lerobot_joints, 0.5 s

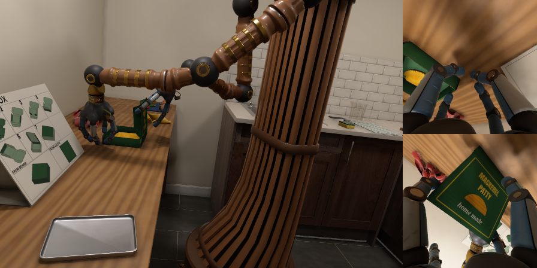R joints -21 -17 -3 128 -29 -75 -52, 559 -166 1016, 68 -20 -71, 28 96 0, 175, tips 0 -102 179, 105 0 182, 1 93 180, -144 0 159. L joints -13 40 -17 48 24 -84 -83, 745 -68 882, -6 -22 -97, 28 93 -23, 79, tips 0 15 180, 30 0 179, -2 -84 180, -30 0 179. Torso joints 570. Camera 733 1163 1297, -33 -90 -28, -94 30 13
{"right_j1.pos": -21.0, "right_j2.pos": -16.6, "right_j3.pos": -3.0, "right_j4.pos": 127.6, "right_j5.pos": -28.9, "right_j6.pos": -75.1, "right_j7.pos": -51.6, "right_grip.pos": 89, "right_thumb_x.pos": 0.0, "right_thumb_y.pos": -101.7, "right_thumb_z.pos": 179.1, "right_index_x.pos": 105.1, "right_index_y.pos": 0.3, "right_index_z.pos": 181.6, "right_middle_x.pos": 0.9, "right_middle_y.pos": 92.5, "right_middle_z.pos": 179.9, "right_ring_x.pos": -144.0, "right_ring_y.pos": 0.1, "right_ring_z.pos": 159.4, "left_j1.pos": -12.6, "left_j2.pos": 39.6, "left_j3.pos": -16.8, "left_j4.pos": 47.8, "left_j5.pos": 23.7, "left_j6.pos": -84.1, "left_j7.pos": -82.7, "left_grip.pos": 40, "left_thumb_x.pos": 0.0, "left_thumb_y.pos": 15.0, "left_thumb_z.pos": 179.6, "left_index_x.pos": 30.1, "left_index_y.pos": 0.1, "left_index_z.pos": 178.7, "left_middle_x.pos": -1.9, "left_middle_y.pos": -83.6, "left_middle_z.pos": 179.8, "left_ring_x.pos": -30.1, "left_ring_y.pos": -0.2, "left_ring_z.pos": 179.0, "t1.pos": 569.7}

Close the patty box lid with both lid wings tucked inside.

{"right_j1.pos": -20.6, "right_j2.pos": -15.5, "right_j3.pos": -2.5, "right_j4.pos": 127.4, "right_j5.pos": -27.6, "right_j6.pos": -76.4, "right_j7.pos": -52.8, "right_grip.pos": 82, "right_thumb_x.pos": 0.0, "right_thumb_y.pos": -98.3, "right_thumb_z.pos": 179.9, "right_index_x.pos": 105.1, "right_index_y.pos": 0.3, "right_index_z.pos": 181.6, "right_middle_x.pos": 0.4, "right_middle_y.pos": 87.9, "right_middle_z.pos": 180.7, "right_ring_x.pos": -143.3, "right_ring_y.pos": 0.1, "right_ring_z.pos": 159.0, "left_j1.pos": -12.9, "left_j2.pos": 39.6, "left_j3.pos": -17.2, "left_j4.pos": 47.5, "left_j5.pos": 22.9, "left_j6.pos": -83.9, "left_j7.pos": -82.1, "left_grip.pos": 39, "left_thumb_x.pos": 0.0, "left_thumb_y.pos": 15.2, "left_thumb_z.pos": 179.7, "left_index_x.pos": 29.6, "left_index_y.pos": 0.5, "left_index_z.pos": 178.8, "left_middle_x.pos": -2.7, "left_middle_y.pos": -80.1, "left_middle_z.pos": 179.9, "left_ring_x.pos": -30.5, "left_ring_y.pos": 0.0, "left_ring_z.pos": 178.6, "t1.pos": 569.5}
